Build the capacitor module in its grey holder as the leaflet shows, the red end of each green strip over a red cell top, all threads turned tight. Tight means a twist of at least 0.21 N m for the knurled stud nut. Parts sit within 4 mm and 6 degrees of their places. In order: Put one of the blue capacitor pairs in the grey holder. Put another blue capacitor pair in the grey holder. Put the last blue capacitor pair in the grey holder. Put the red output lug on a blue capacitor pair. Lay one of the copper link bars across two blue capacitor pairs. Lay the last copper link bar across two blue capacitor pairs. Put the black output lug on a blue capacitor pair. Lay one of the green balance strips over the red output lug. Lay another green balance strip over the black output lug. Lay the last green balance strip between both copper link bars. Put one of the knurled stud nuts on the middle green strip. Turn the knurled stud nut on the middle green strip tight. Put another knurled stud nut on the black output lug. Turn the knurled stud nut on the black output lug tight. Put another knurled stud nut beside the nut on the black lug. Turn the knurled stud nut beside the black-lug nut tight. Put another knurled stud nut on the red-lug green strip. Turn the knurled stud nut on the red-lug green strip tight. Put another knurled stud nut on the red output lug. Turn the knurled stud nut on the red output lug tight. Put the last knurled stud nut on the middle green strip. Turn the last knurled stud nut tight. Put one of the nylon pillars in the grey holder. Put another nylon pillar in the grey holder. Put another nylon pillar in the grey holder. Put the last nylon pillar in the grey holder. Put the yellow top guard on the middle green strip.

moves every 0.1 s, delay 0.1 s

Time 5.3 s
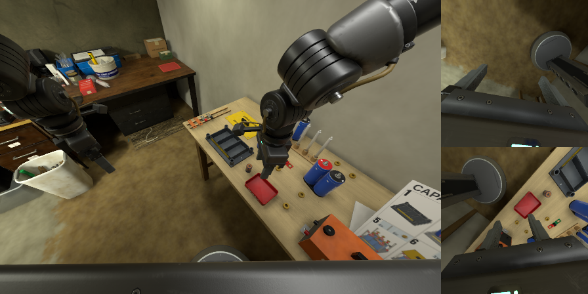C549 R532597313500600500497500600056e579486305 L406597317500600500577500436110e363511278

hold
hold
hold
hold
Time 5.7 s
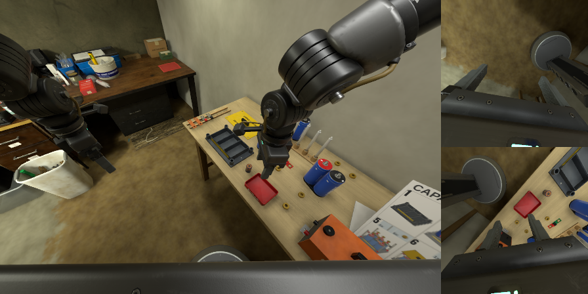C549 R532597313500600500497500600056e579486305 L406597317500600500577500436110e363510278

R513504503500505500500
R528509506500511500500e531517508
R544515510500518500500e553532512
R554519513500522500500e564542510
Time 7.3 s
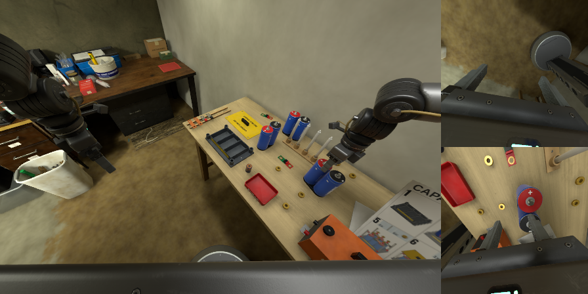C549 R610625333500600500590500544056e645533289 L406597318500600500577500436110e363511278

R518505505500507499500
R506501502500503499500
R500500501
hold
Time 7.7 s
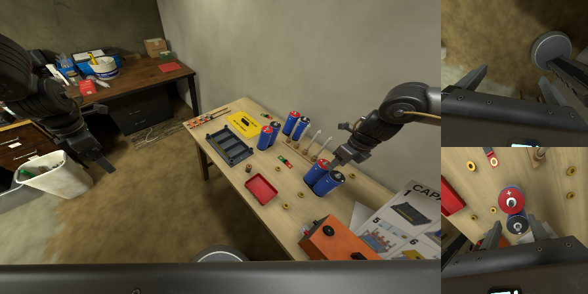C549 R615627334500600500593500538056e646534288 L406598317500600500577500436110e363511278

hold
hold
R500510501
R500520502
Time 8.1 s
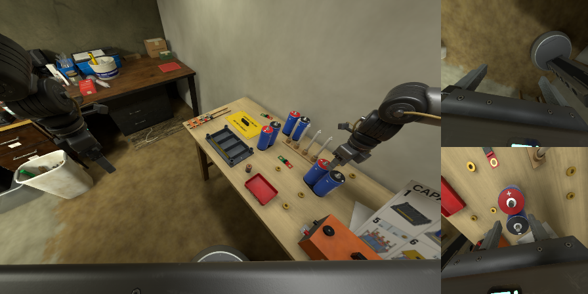C549 R615628335500600500593500538056e645535288 L406597317500600500577500436110e363511278

R500529502500499500500e500520506
R500531501e501523505
R500531500e501524504
R500528500e500520504
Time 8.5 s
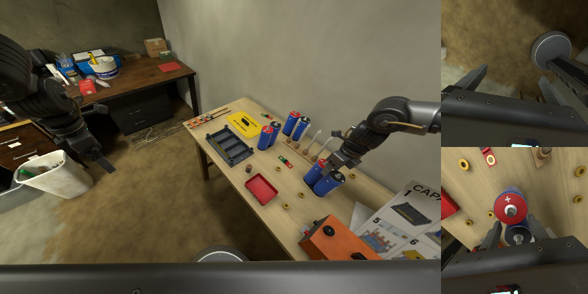C549 R615640335500600500592500539056e645543291 L406598317500600500577500436110e363511278

R500521500
R499513500501499500500
R499506500
hold
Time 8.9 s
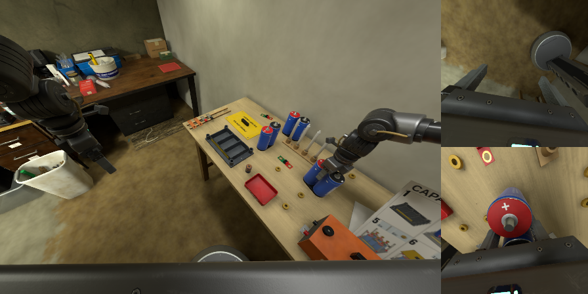C549 R615647335500600500592500540056e645548292 L406598317500600500577500436110e363511278

hold
R500499500500500500460
R500500500500500500460
R500500500500500500460
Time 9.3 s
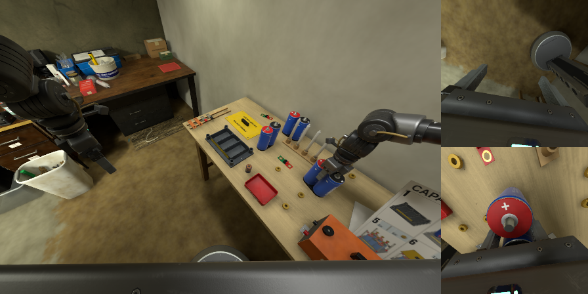C549 R615647335500600500592500540044e645548292 L406598317500600500577500436110e363511278

R500500500500500500490
R498498500500500500490
R492490498500496500490
R482480495500490500500
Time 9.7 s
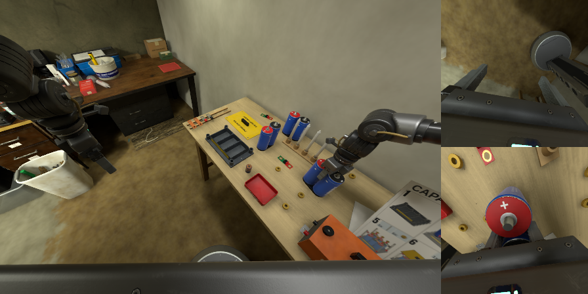C549 R614646334500600500591500541043e645547291 L406598317500600500577500436110e363511278

R464471490501481500500
R449467484501474500500
R439472480500469500500e483483521
R438480480500467500500e474485529
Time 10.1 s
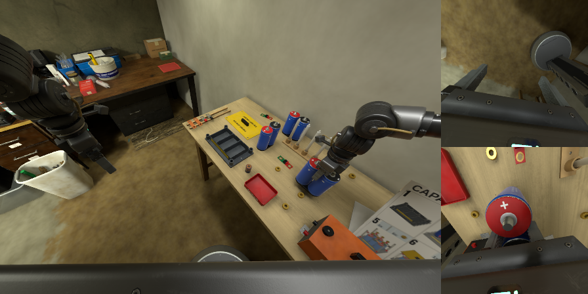C549 R597636329500600501574499568043e641542296 L406598317500600500577500436110e363511278

R436487479499466501500e467487535
R437489480500466501500e461488538
R436492479500466500500e453490542
R435493479500465500500e445492543
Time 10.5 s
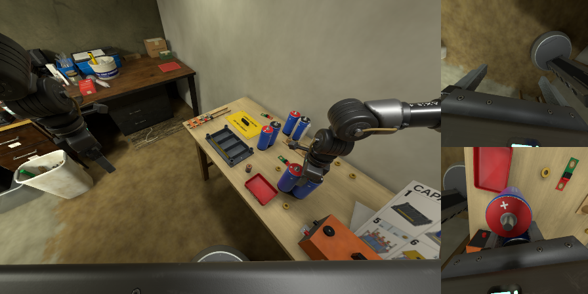C549 R571632320500600501534499594043e625537311 L406597317500600500577500436110e363510278

R435493479499466500500e437493541
R435494479500466501500e432494537
R435495478500465501500e426495532
R437495479500465500500e423496526
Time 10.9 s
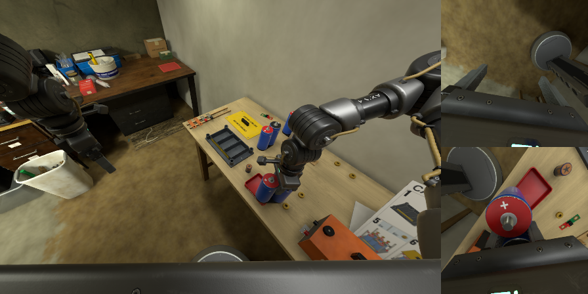C549 R546631312500600501487499599043e599535326 L406598317500600500577500436110e363511278

R436494479500466500500e422496520
R436494479500466500500e422496513
R438494479500467500500e425497506
R442495480500469500500e431497500
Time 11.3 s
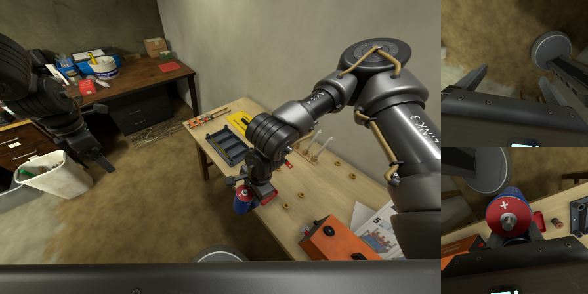C549 R521630303500600500443500582043e567534332 L406597317500600500577500436110e363510278

R452495484500474501500e446496496
R465496489500481501500e464497496
R482495494500490501500e481497496
R494496498e493499498
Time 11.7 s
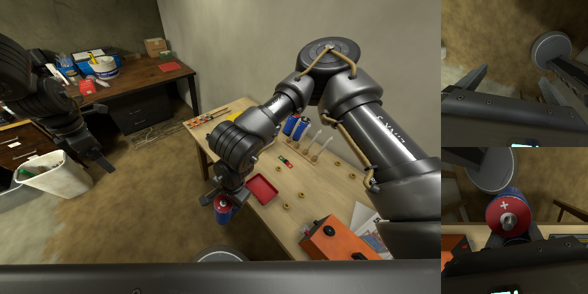C549 R506629298500600500422500562043e550534330 L407597317500600500577500436110e364510278

R501497500500500500500e498498498
Re500498499
hold
B502500501
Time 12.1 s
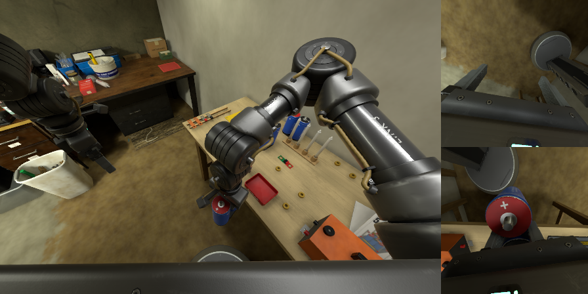C549 R506629298500600500422500562043e549534330 L406597317500600500577500436110e363510278

B510500501
B520500502
B531500503
B541500504
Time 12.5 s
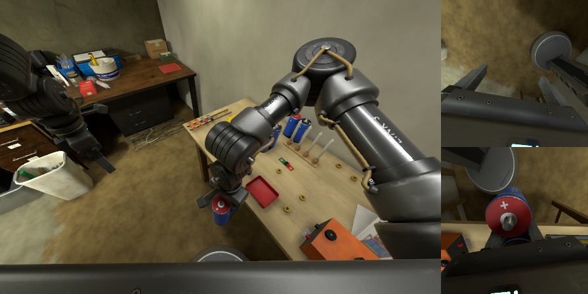C549 R506629298500600501422499562043e549534332 L406597318500600500577500436110e363511279

B551500505
B558500506
B564500507
B567501507
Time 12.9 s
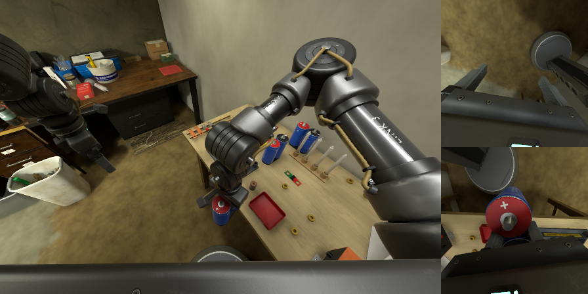C549 R506629298500600500422500562043e550534331 L406597318500600500577500436110e363510278

B569501507
B571500506
B570500504
B566500506
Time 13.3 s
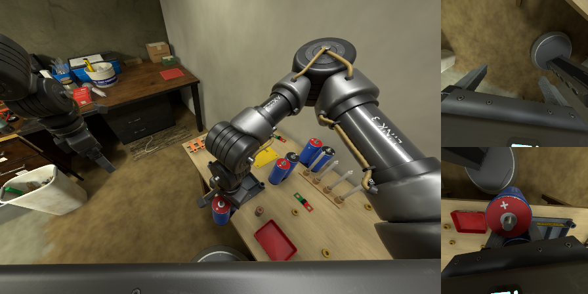C549 R506630298500600500422500562043e550534330 L406597317500600500577500436110e363510278

B561500507
B555500506
B547500505
B538500504
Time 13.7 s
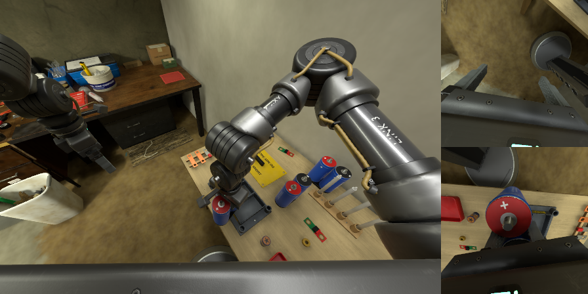C549 R506630297500600500422500562043e550534330 L406597317500600499577500436110e363510277

B527500503
B517500502
B506500498
B501500487
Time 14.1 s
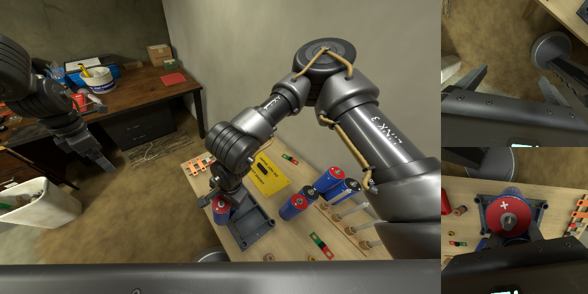C549 R506630297500600500422500562043e550534329 L406598317500600499577500436110e363510277

B499500470
L502499499 B500500452
L504500503 B500500439
B500500432
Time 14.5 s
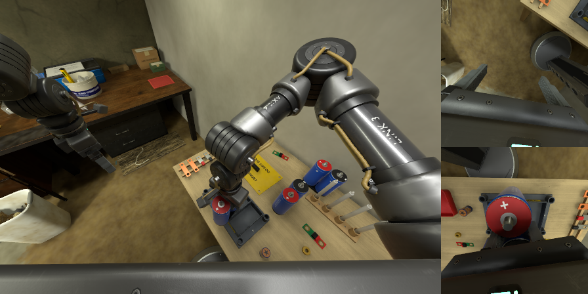C549 R506629298500600500422500562043e550534331 L407597318500600500577500436110e364510278

R502497500 L502499501 B500500431
B500500438
B500500448
B500500464
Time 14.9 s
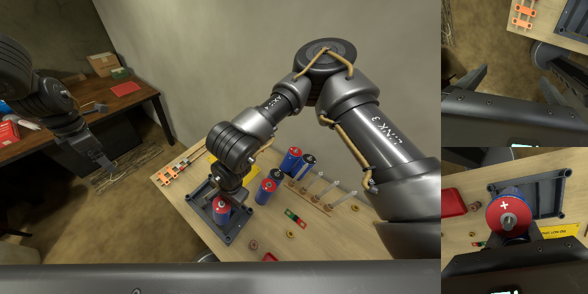C549 R506629298500600500422500562043e549534330 L407597318500600500577500436110e363510278

L498501499 B500500483
hold
R497496499 L497500498
R498496499
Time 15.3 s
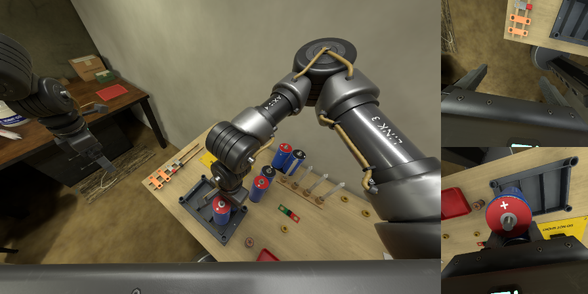C549 R506630297500600500422500562043e550534330 L407597318500600500577500436110e363510278

L500499498
hold
hold
hold
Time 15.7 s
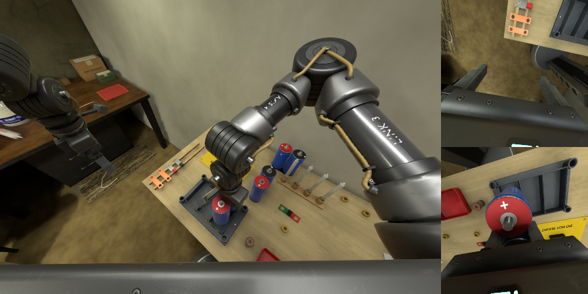C549 R506629298500600500422500562043e550534330 L406597317500600500577500436110e363510278

hold
R499499497
R498501495500499500500
R499501496
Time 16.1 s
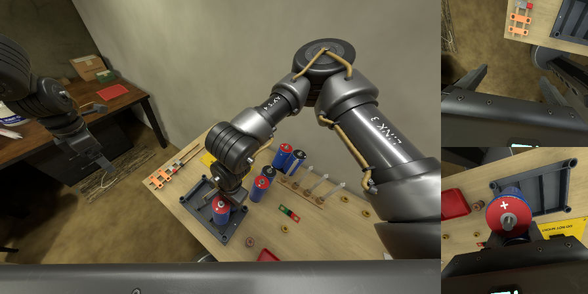C549 R505630297500600500422500562043e549535330 L406597317500600500577500436110e363511278

R500499498
R500498499
hold
hold
hold
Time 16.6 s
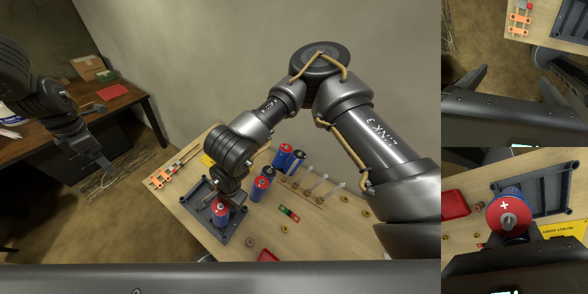C549 R505631296500600500421500562043e548536330 L406597317500600500577500436110e363511278

R500505498
R501513498
R501518498
R500517499
R500515499
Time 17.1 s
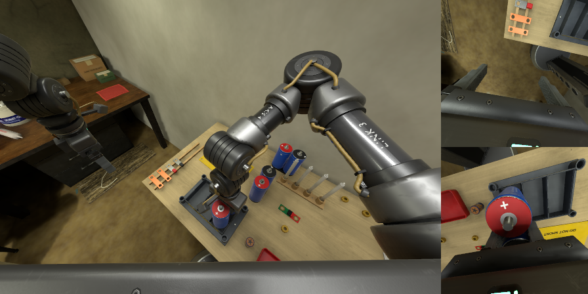C549 R505637296500600500421500562043e547543331 L406597317500600500577500436110e363510278

R500511499
R500507499
R500505499
hold
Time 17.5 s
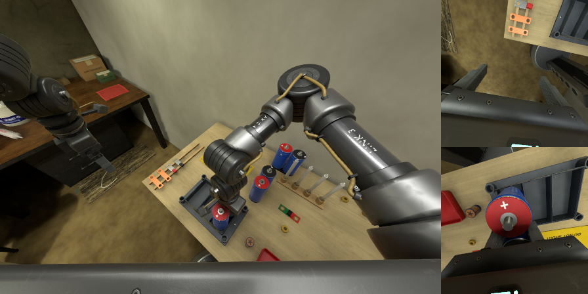C549 R505643296500600500421500562043e546547331 L406597317500600500577500436110e363510278

hold
R500497500
hold
hold
